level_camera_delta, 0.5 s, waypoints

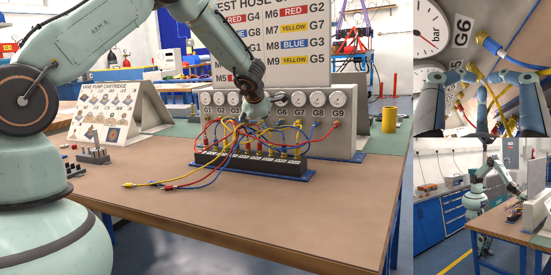R 162 255 1108, 19 71 68, -51 66 -55, 23, tips 0 -19 133, 16 10 132, -17 10 132. Base. Camera 1179, -2 25 97, 100 9 0

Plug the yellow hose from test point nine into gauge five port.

R491467482500497499501t500500500i502500501m500500500
